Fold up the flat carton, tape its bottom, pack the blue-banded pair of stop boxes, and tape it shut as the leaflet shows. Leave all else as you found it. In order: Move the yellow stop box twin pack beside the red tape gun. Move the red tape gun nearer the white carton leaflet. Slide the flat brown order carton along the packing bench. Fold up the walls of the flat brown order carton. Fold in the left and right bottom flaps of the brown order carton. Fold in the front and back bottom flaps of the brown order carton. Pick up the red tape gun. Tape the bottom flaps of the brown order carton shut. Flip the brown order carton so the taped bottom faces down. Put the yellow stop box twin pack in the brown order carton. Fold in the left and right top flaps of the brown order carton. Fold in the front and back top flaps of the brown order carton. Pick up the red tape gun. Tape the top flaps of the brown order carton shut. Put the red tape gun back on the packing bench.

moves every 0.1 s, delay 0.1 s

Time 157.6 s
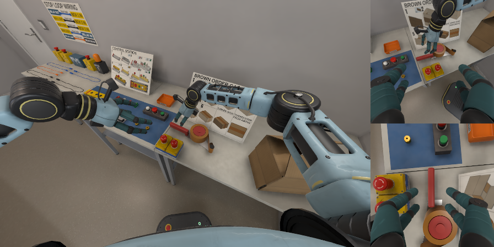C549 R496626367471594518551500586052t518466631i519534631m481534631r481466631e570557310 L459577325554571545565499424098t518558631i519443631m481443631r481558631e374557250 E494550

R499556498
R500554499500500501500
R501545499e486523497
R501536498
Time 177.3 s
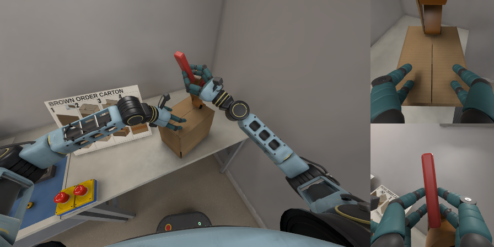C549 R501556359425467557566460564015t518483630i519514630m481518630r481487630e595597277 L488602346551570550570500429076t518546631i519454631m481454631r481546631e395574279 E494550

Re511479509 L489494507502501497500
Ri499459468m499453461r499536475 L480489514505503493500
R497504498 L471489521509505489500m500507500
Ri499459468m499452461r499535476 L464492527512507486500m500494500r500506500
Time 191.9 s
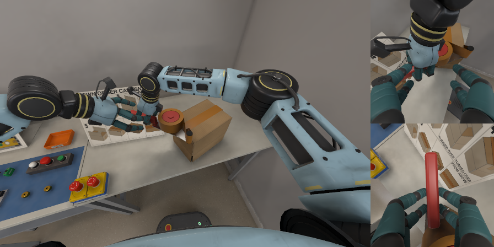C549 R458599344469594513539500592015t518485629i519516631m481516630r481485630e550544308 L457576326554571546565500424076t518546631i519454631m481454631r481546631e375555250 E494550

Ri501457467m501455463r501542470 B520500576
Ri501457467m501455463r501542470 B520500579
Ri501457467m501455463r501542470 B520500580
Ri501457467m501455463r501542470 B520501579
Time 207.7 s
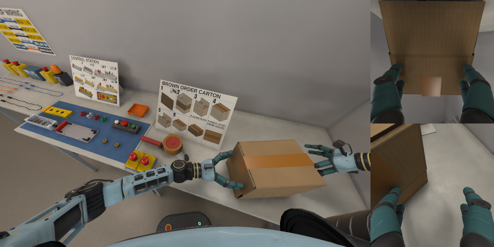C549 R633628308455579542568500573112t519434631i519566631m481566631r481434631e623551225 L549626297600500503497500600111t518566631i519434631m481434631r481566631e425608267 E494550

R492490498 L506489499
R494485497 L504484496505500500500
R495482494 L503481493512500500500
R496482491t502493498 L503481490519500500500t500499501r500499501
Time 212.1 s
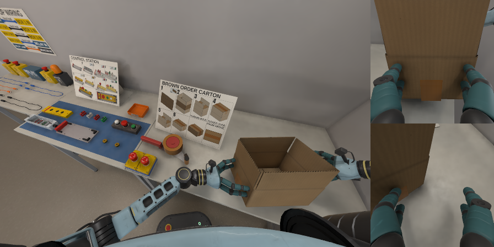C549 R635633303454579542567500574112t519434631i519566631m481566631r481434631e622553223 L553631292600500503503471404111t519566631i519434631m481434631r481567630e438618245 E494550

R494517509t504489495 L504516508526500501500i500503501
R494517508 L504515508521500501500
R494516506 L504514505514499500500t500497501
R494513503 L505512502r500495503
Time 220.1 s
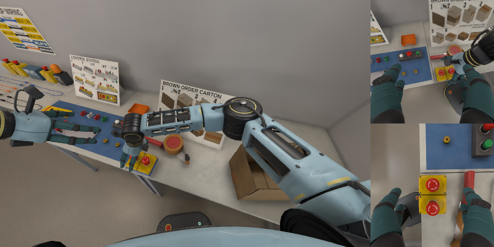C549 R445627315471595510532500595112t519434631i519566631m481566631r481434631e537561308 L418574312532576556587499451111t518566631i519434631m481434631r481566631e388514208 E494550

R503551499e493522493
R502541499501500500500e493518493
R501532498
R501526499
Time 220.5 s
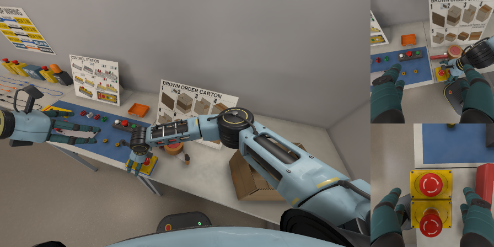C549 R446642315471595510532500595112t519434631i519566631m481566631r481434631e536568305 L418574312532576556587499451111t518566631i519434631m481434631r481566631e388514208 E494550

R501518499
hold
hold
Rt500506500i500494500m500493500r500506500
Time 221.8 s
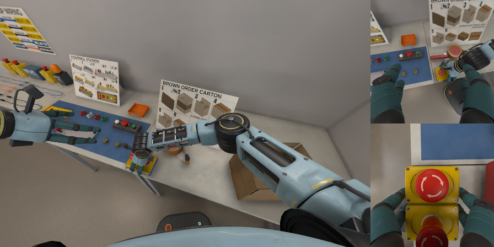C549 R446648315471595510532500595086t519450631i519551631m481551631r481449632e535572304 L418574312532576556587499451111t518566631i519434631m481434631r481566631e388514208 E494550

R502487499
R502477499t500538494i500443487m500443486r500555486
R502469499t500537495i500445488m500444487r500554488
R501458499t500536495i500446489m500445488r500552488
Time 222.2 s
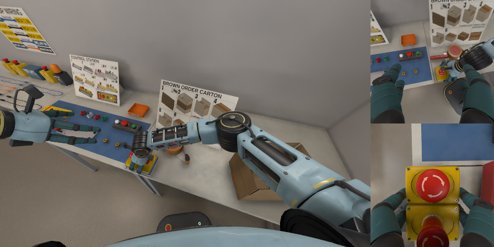C549 R446645315471595510532500595085t519451631i519551631m481551631r481450632e535571304 L418574312532576556587499451111t518566631i519434631m481434631r481566631e388514208 E494550

R501447499t500535495i500447489m500446488r500551489e504474508
R501441499t500535496i500447490m500447489e504470508
R501441499i500448490m500448489r500550490e503469507
R501457499t500534496m500448490e502479504 Le501498501
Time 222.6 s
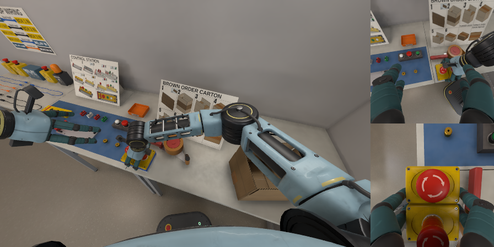C549 R446631315471595510532500595085t519451631i519551631m481551631r481450632e537564307 L418574312532576556587499451111t518566631i519434631m481434631r481566631e388514208 E494550

R501475499
hold
hold
Ri500449491m500449490r500549490
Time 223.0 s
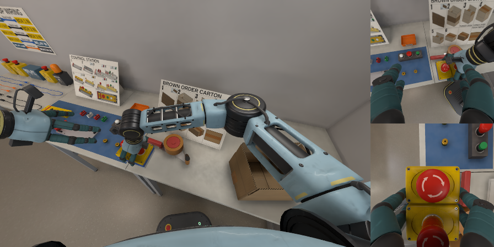C549 R446620315471595510532500595085t519451631i519551631m481551631r481450632e538558308 L418574312532576556587499451111t518566631i519434631m481434631r481566631e388513208 E494550

hold
B499499496
B495497484
B490493467
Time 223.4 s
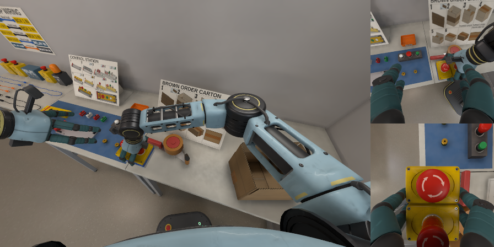C549 R446620315471595510532500595085t519451631i519551631m481551631r481450632e538558308 L418574312532576556587499451111t518566631i519434631m481434631r481566631e388513207 E494550

B485490452
B481488440
B479486433
B479486431
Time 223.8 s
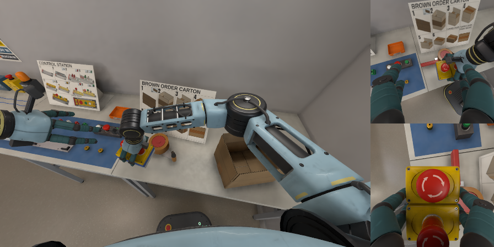C549 R446620315471595510532500595085t519451631i519551631m481551631r481450632e535558310 L419574312532576556587499451111t518566631i519434631m481434631r481566631e388513205 E494550

B480487435
B482489444
B486491457
B492494473
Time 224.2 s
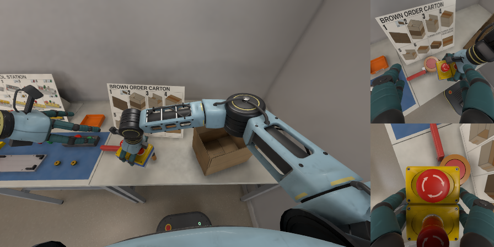C549 R445620315471595510532500595085t519451631i519551631m481551631r481450632e535558309 L418574312532576556587499451111t518566631i519434631m481434631r481566631e387513207 E494550

hold
hold
hold
hold
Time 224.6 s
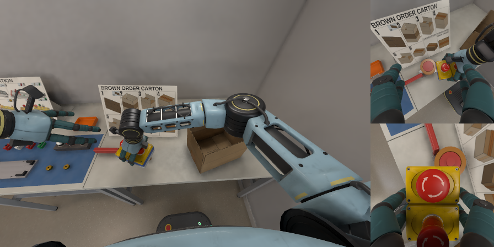C549 R446620315471595510532500595085t519451631i519551631m481551631r481450632e538558308 L418574312532576556587499451111t518566631i519434631m481434631r481566631e388513208 E494550

hold
hold
hold
hold
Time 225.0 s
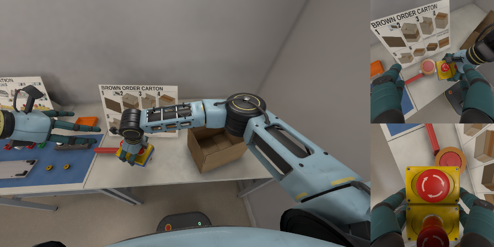C549 R446620315471595510532500595085t519451631i519551631m481551631r481450632e538558308 L418574312532576556587499451111t518566631i519434631m481434631r481566631e388513208 E494550

hold
hold
hold
hold
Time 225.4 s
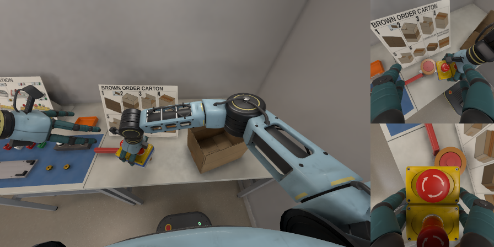C549 R446620315471595510532500595085t519451631i519551631m481551631r481450632e538558308 L418574312532576556587499451111t518566631i519434631m481434631r481566631e388513208 E494550

R501476498500505500500
R501454498500509500500
R507441499500513500500
R517444501500514500500
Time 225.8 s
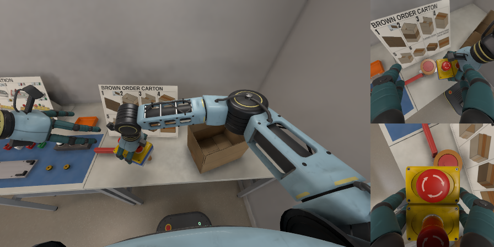C549 R446612315471595511537500593085t519451631i519551631m481551631r481450632e538556308 L418574312532576556587499451111t518566631i519434631m481434631r481566631e388513207 E494550

R533455505500515500500e527477507
R547467509500515500500e539481508 Le499500501
R559478512500515500500e550484507
R567486513500515500500
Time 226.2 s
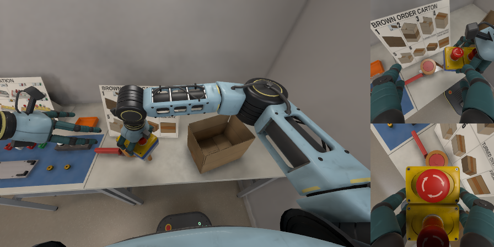C549 R456599317473595516551500586085t519451631i519551631m481551631r481450632e546549310 L418575312532576556587499451111t518566631i519434631m481434631r481566631e388513208 E494550

R571489514500516499500
R573491514500516499500
R574492514499516499500
R574492514499515499500e565497486
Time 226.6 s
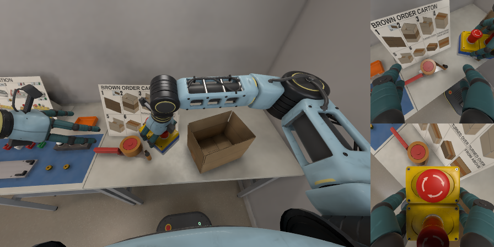C549 R477595321476595521565500576085t519451631i519551631m481551631r481450632e565545311 L418574312532576556587499451111t518566631i519434631m481434631r481566631e388513207 E494550

R574492515499515499500e564497481
R574491515500515499500e562497476
R574491515500516499500e558498472
R574492514500516499500e555501468
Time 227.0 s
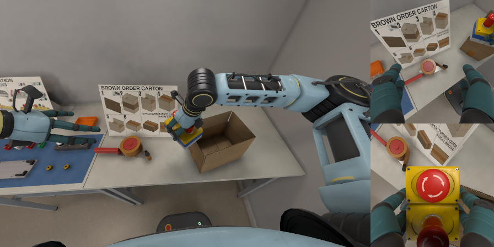C549 R500592326479595524577500564085t519451631i519551631m481551631r481450632e585545305 L418574312532576556587499451111t518566631i519434631m481434631r481566631e388513207 E494550

R574492514499516499500e553501464
R574492514499516499500e549502461
R574492514500516499500e544502459
R570492513500515499500e539502459
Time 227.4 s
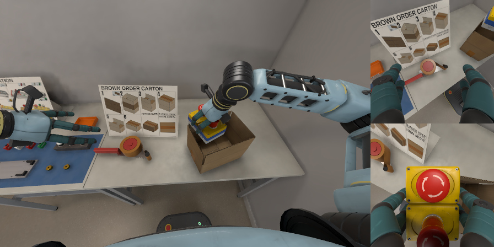C549 R523590331484595527587501550085t519451631i519551631m481551631r481450632e603546294 L418574312532576556587499451111t518566631i519434631m481434631r481566631e387513208 E494550

R551494509500511499500
hold
hold
R503499500
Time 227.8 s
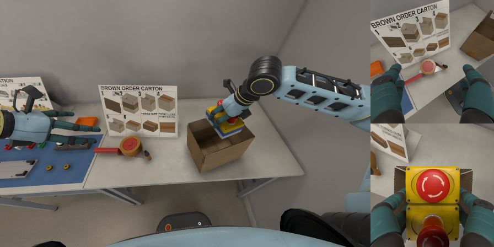C549 R538589335487595529592501540085t519451631i519551631m481551631r481450632e612546284 L418574312532576556587499451111t518566631i519434631m481434631r481566631e387513208 E494550

hold
hold
R503518495500503499500
R505539493500505499500
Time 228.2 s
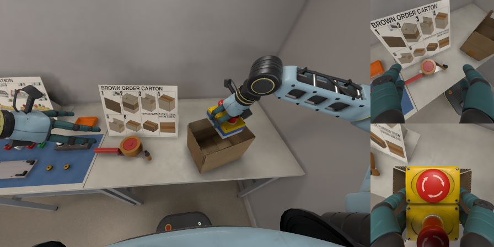C549 R539589335488595529592500540085t519451631i519551631m481551631r481450632e613546283 L418574312532576556587499451111t518566631i519434631m481434631r481566631e387513208 E494550

R504556493500505500500r500548491
R503563495
R501565497
R501566497e497519502
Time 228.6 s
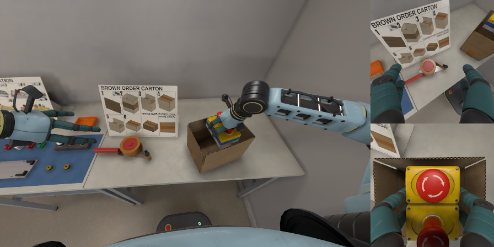C549 R540606333490595529594500535085t519451631i519551631m481551631r481450632e614551282 L418574312532576556587499451111t518566631i519434631m481434631r481566631e387513208 E494550

R501565497e496519503
R501565497e494518505
R501561497
R501555498
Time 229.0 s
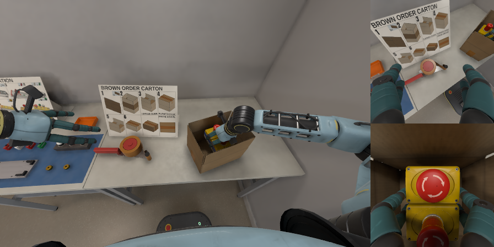C549 R540627333490595529594500535085t519451631i519551631m481551631r481450632e613557283 L418574312532576556587499451111t518566631i519434631m481434631r481566631e387513208 E494550

R501544498
R501533498
R500525498
R500520498t500526499i500460496m500461496r500537496
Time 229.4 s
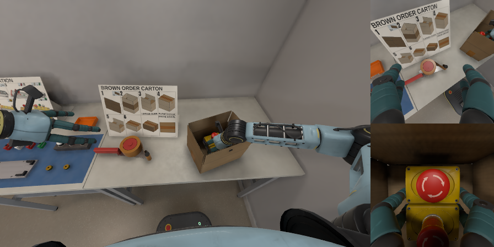C549 R540642333489595529594500535085t519451631i519551631m481551631r481450632e610563285 L418574312532576556587499451111t518566631i519434631m481434631r481566631e387513208 E494550

R500514499t500509501i500486501m500486501r500513501
Rt500499500i500501500m500501500r500499500
Rt500497500i500503500m500503500r500497500
Rt500495500i500505500m500505500r500495500
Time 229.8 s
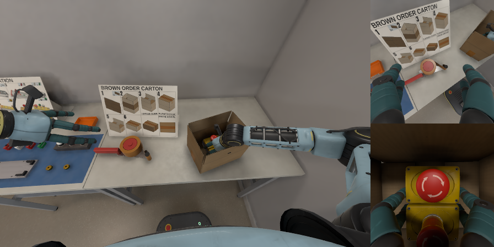C549 R540646333489595529594500535090t519448631i519554631m481554631r481447631e609565286 L418574312532576556587499451111t518566631i519434631m481434631r481566631e387513208 E494550

Rt500487500i500512500m500512500r500488500
Ri500510500r500488500
Rt500494500i500505500m500505500r500494500
R501496499
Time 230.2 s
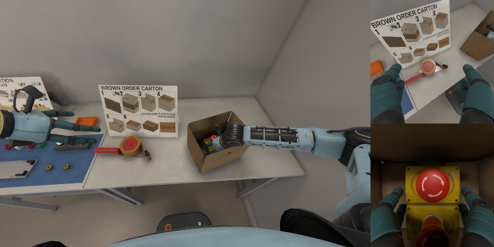C549 R540646333489595529594500535112t519436631i519564631m481564631r481437632e609565286 L418574312532576556587499451111t518566631i519434631m481434631r481566631e387513208 E494550

R501477499
R500455499i500499500
R500437499r500500499e509477494
R500430499e509474494
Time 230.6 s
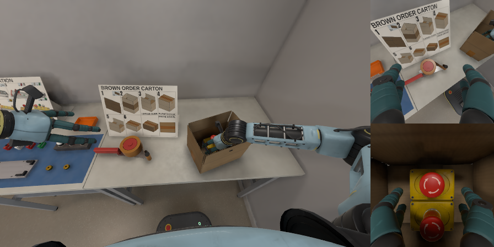C549 R540638333489595529594500535110t519437631i519563631m481563631r481437632e611563284 L418574312532576556587499451111t518566631i519434631m481434631r481566631e387513208 E494550

R499427499e506474496
R499427499e504477497
R499427499e503478498
R501430499500499500500t500506500i500495500m500495500r500506500e502479498 L501500499500501500500t500494500i500507500m500506500r500494500e500499501
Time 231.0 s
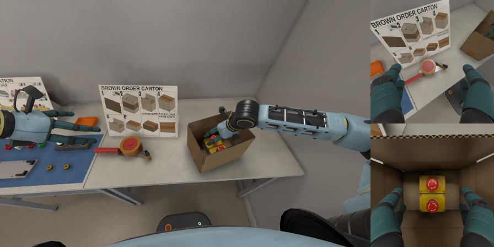C549 R540616333489595530594500535110t519437631i519562631m481563631r481437631e614555283 L418574312532576556587499451111t518566631i519434631m481434631r481566631e387513208 E494550

R506447500501494500500t500512500i500488500m500489500r500513500 L507503500500508500500t500488500i500513500m500512500r500488500e491509506
R512467503502488501500t500512500m500489500 L513506500500515500500t500488500i500512500r500488500
R518485505503483502500t500511500i500489500m500489500r500512500 L518508501500521500500t500489500i500512500m500511500r500489500
R522493508504480503500t500512500i500489500m500490500r500512500 L519509502501524500500t500488500i500512500m500511500r500489500
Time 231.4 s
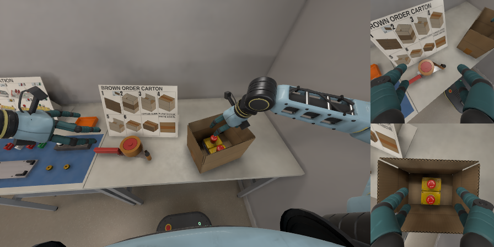C549 R542600334486594530591500542087t519449631i519552631m481553632r481448631e615550280 L420575312537576552582499443092t518554631i519446631m481445632r481555631e385515210 E494550

R525498508504480504500t500510500i500489500m500489500r500510500 L520510502501525500500t500488500i500512500m500511500r500489500
R526499508504480504500t500504500i500496500m500491500r500505500 L521511502501525500500t500496500i500510500m500510500r500489500
R527499508504480504500t500503500i500496500m500496500r500504500 L523511501500525500500t500496500i500505500m500503500r500496500
R527499509504480504500t500501500i500500499m500501500r500501500 L523511502500525500500t500497500i500503500m500504500r500496500
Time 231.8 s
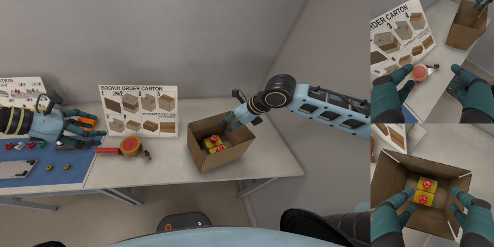C549 R550599337476592530579501561068t519459631i519543632m481542632r481458631e620550271 L427579313550576541563500423069t518543631i519458631m481457632r481543631e378525217 E494550

R527499509504480504500t500506500i500492500m500494500r500509500 L524511502500525499500i500504500m500504500r500496500
R526500509504480504500t500501500i500498500m500498500r500501500 L524512502500525499500t500489499i500518498m500518498r500482498
R526500509504480504500t500506499i500491499m500491499r500509499 L524512502500524499500t500497500i500505500m500504500r500496500e494602547
R526500509504480504500t500498500i500501500m500501500r500497500 L523513503500523499500t500502500i500497500m500498500r500503500e505604549
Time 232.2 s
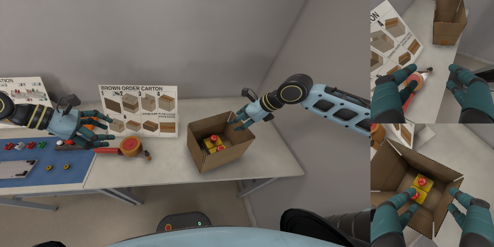C549 R558599340465590527564501577061t519462631i519539631m481539632r481462631e623551264 L435583313560576524538499408052t518536631i519467631m481465631r481534631e372540228 E494550

R526499509503480504500r500497500 L526514503501523500500t500505500m500493500e516587551
R526499509503480505500m500503500 L531516503501525500500e522564551
R526500509503480505500 L536517503501525501500r500502500e524546549
R526501509503480505500 L540518503500525500500
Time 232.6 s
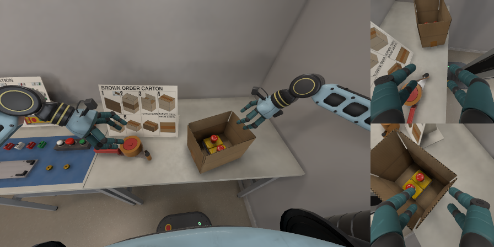C549 R567598343455587520542501591063t519460631i519539631m481539631r481460631e624551262 L445588314566575506510500400062t518540631i519461631m481461631r481540631e377573247 E494550

R524502509502480505500 L545521504500523500500
R523502508502480505500 L550524504500520500500
R520504508502480505500 L556527504501513500500
R518507507502480505500 L560529503
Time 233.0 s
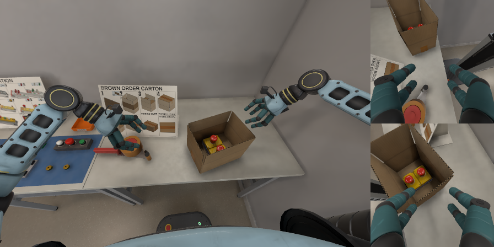C549 R573599345447584512524501597063t519460631i519539631m481540631r481460631e623551264 L458594315565575491488499401063t518540631i519461631m481460631r481540631e384580257 E494550

R515510505501480505500 L560529503501497499500
R512512504501480505500 L559529502501489499500
R509516503500480505500 L554527502501482499500
R506519502500480505500 L550525501501478499500
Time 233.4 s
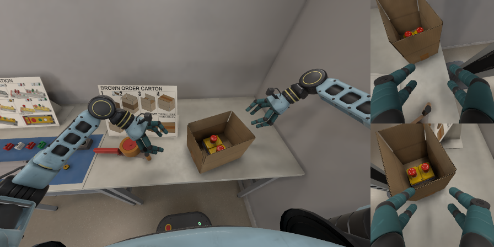C549 R578602347441580500501501600063t519460631i519539631m481540631r481460631e620553270 L477604316565575493490499400063t518540631i519460631m481460631r481540631e393588265 E494550

R503522501500480505500 L545522501501476498500
R501524500500481505500e483509529 L542520500501474498500
R499525500500481505500e481509528 L539519500501474498500
R499525500500481504500 L535517500501475498500
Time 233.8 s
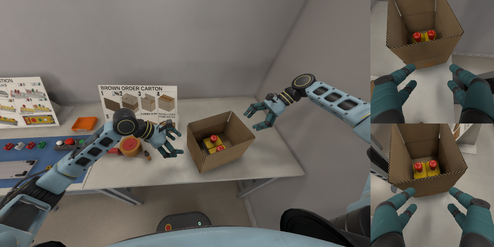C549 R579610348437576486479501598063t519460631i519539631m481540631r481460631e616556278 L492612318565575510516500401063t518540631i519460631m481460631r481540631e399594266 E494550

R499518500500486503500 L525511499501482498500
L513505499500489499500
L504501498500495499500
hold
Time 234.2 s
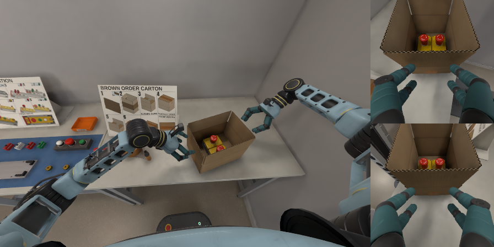C549 R579615348437574477465500594063t519460631i519539631m481540631r481460631e610558285 L500615318563575522534500406063t518540631i519460631m481460631r481540631e405599265 E494550

R499499498500500499500
R499499498
L499500500
hold
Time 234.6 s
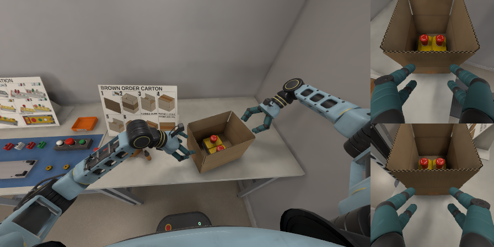C549 R579615348437574477465500594063t519460631i519539631m481540631r481460631e610559285 L500615318563574523535500406063t518540631i519460631m481460631r481540631e405599265 E494550

R493499498 L501500501
R483499496 L505500503501499500500
R475499494500499500500 L511500506501498500500
R472500492 L518500508
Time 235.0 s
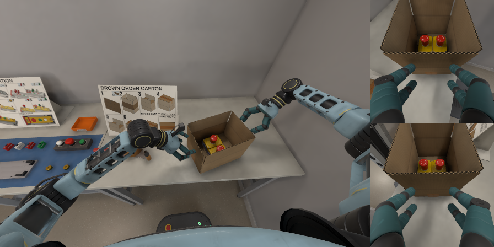C549 R577616347438575477465500594063t519460631i519539631m481540631r481460631e611558285 L501616319563574523535500406063t518540631i519460631m481460631r481540631e406599266 E494550

R471502490 L523502509
R471505489 L525506509
R471509488 L525510509
R472513488i500501500 L525513509
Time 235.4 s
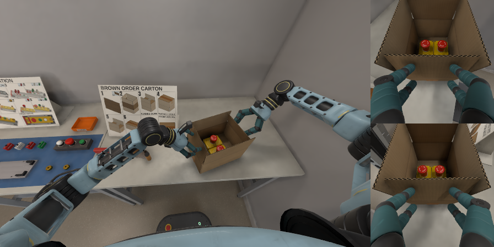C549 R568617345438575476464500593063t519460631i519539631m481540631r481460631e612559284 L508617322562574524536500407063t518540631i519460631m481460631r481540631e412600270 E494550

R471512488 L526512510
R469506487 L528506511
R468501487i500501500e501499498 L529501511
R468499486e500497501 L529500511
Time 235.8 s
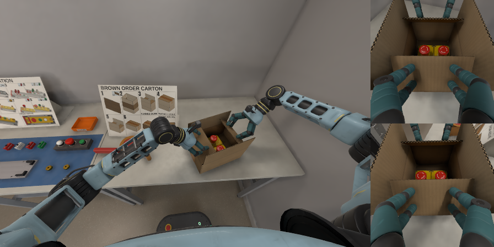C549 R560619342438575476464500593064t518460631i519540631m481540631r481460631e612560283 L517620325562574524536500407063t518540631i519460631m481460631r481540631e419602273 E494550

R471506487500500499500 L527507510500500501500
R477516490501500497500 L522516508499500503500
R483525493502500494500 L515524505498500506500
R489531495503500491500 L509530503497499509500
